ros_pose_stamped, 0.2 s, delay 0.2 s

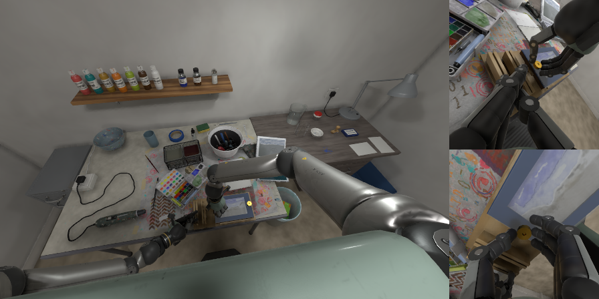R 402 -8 47, 0 0 -100, -76 -65 0, 22, tips 0 -21 145, 23 18 147, 0 19 147, -23 18 147. L 360 101 75, 56 -69 -46, -54 -72 43, 0, tips 0 -22 142, 23 -3 154, 0 -34 158, -23 -9 155. Base. Head -9 52. Camera 128 -10 888, 61 -9 -78, -15 -99 0
right_pose: {position: {x: 0.4021, y: -0.0081, z: 0.0465}, orientation: {x: -0.909, y: 0.416, z: 0.002, w: 0.001}}
right_gripper: {position: 0.0221}
right_thumb: {thumb_x: 0.0000, thumb_y: -0.0207, thumb_z: 0.1449}
right_index: {index_x: 0.0230, index_y: 0.0177, index_z: 0.1467}
right_middle: {middle_x: 0.0000, middle_y: 0.0192, middle_z: 0.1469}
right_ring: {ring_x: -0.0230, ring_y: 0.0176, ring_z: 0.1465}
left_pose: {position: {x: 0.3603, y: 0.1011, z: 0.0752}, orientation: {x: 0.838, y: -0.163, z: 0.399, w: 0.335}}
left_gripper: {position: 0.0000}
left_thumb: {thumb_x: 0.0000, thumb_y: -0.0221, thumb_z: 0.1424}
left_index: {index_x: 0.0230, index_y: -0.0032, index_z: 0.1544}
left_middle: {middle_x: 0.0000, middle_y: -0.0336, middle_z: 0.1578}
left_ring: {ring_x: -0.0230, ring_y: -0.0088, ring_z: 0.1552}
base: {forward: 0.0000, left: 0.0000, turn_left: 0.000}
head: {pan: -0.151, tilt: 0.899}

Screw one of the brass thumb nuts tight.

right_pose: {position: {x: 0.4025, y: -0.0078, z: 0.0462}, orientation: {x: -0.909, y: 0.416, z: 0.002, w: 0.002}}
right_gripper: {position: 0.0033}
right_thumb: {thumb_x: 0.0000, thumb_y: 0.0040, thumb_z: 0.1336}
right_index: {index_x: 0.0230, index_y: 0.0053, index_z: 0.1418}
right_middle: {middle_x: 0.0000, middle_y: 0.0049, middle_z: 0.1417}
right_ring: {ring_x: -0.0230, ring_y: 0.0052, ring_z: 0.1417}
left_pose: {position: {x: 0.3593, y: 0.1016, z: 0.0709}, orientation: {x: 0.840, y: -0.165, z: 0.396, w: 0.332}}
left_thumb: {thumb_x: 0.0000, thumb_y: -0.0369, thumb_z: 0.1321}
left_index: {index_x: 0.0230, index_y: -0.0094, index_z: 0.1558}
left_middle: {middle_x: 0.0000, middle_y: -0.0165, middle_z: 0.1568}
left_ring: {ring_x: -0.0220, ring_y: -0.0257, ring_z: 0.1575}
base: {forward: 0.0000, left: -0.0001, turn_left: 0.000}
head: {pan: -0.153, tilt: 0.899}
